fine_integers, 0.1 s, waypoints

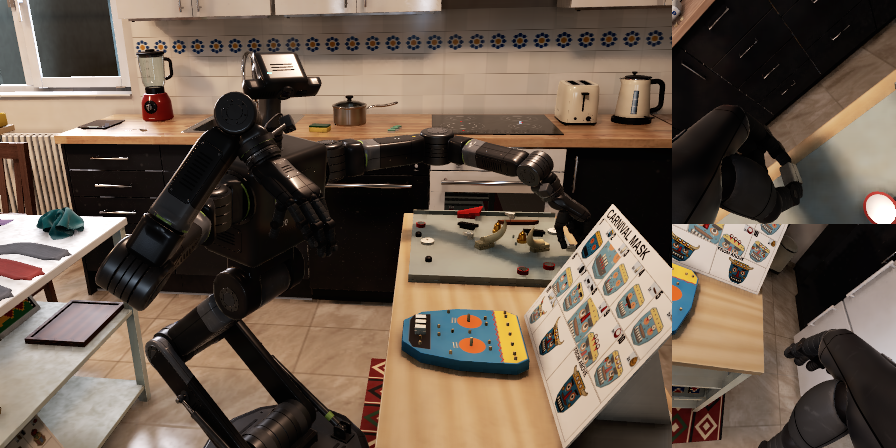R 380 -350 291, 0 0 -100, 100 0 0, 96, tips 15 -12 123, 21 106 124, 4 106 125, -13 107 122, -28 104 102. L 633 448 54, 0 0 -100, -93 -37 0, 8, tips 15 -31 124, 15 -64 125, 7 -44 65, -10 -41 57, -21 -40 52. Base. Camera 953 -1075 651, -54 77 -34, 83 56 -3
38037,-35041,29059,22227,22177,53,9600,1494,-1196,12309,2111,10564,12424,395,10618,12530,-1255,10668,12163,-2816,10435,10223,63343,44778,5390,25954,-17676,10,762,1506,-3121,12402,1526,-6385,12485,679,-4383,6504,-958,-4060,5748,-2132,-4026,5225,0,0,0

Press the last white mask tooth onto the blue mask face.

38017,-35075,29032,22201,22166,-4,9600,1493,-1193,12310,2113,10562,12425,394,10616,12531,-1256,10666,12164,-2816,10434,10224,61456,38659,7390,25966,-17623,38,0,1624,-3856,12184,1645,-5706,12278,679,-4483,6304,-965,-4076,5714,-2109,-4054,5136,11,34,-11
